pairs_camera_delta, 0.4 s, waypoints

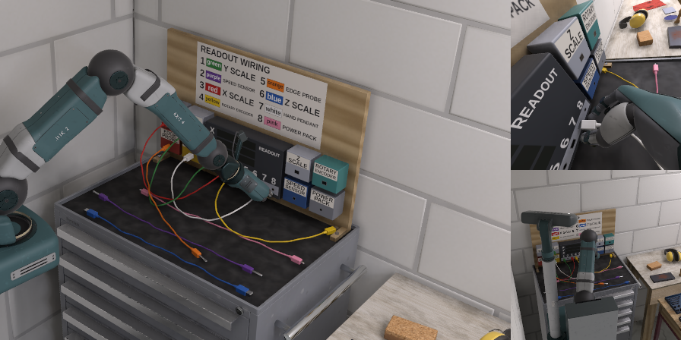R 14 54 2086, 13 13 98, 72 67 -19, 12, tips 15 23 126, 22 59 124, 5 40 64. Base. Camera 1118, 6 -87 -48

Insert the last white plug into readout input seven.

position x=+0 y=+0 z=+0 rotation rx=+0.1 ry=-0.1 rz=+0.0 grip=+5 thumb thumb_x=-1 thumb_y=-8 thumb_z=-2 index index_x=-1 index_y=-5 index_z=+0 middle middle_x=+0 middle_y=+0 middle_z=+1
